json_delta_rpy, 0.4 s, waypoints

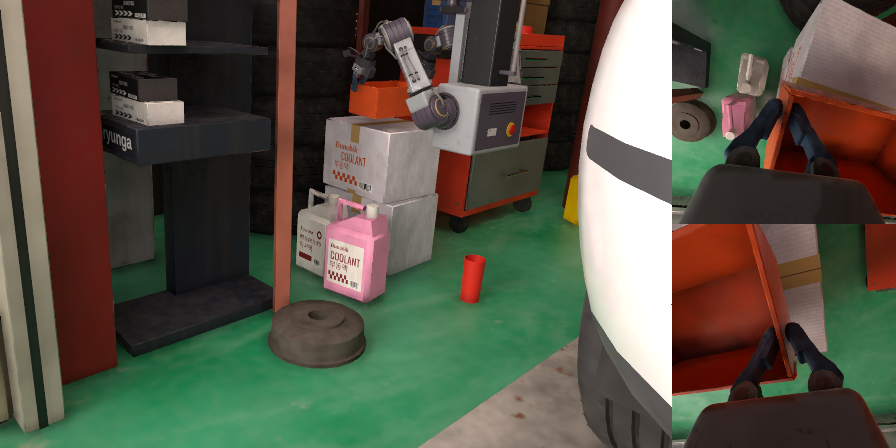R 385 -131 703, 38 0 -93, 0 -100 0, 4. L 458 123 703, 37 0 -93, 0 -100 0, 4. Base. Camera -1087 1719 923, 67 -67 -32, -69 -72 6

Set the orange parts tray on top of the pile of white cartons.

{"right": {"position": {"x": -1.4, "y": 2.2, "z": 0.1}, "rotation": {"roll": 0.0, "pitch": 0.1, "yaw": -0.1}, "grip": 0.00}, "left": {"position": {"x": -1.4, "y": 2.2, "z": 0.3}, "rotation": {"roll": 0.0, "pitch": -0.1, "yaw": -0.1}, "grip": 0.00}, "base": {"forward": 11.7, "left": -21.4, "turn_left": -3.0}}
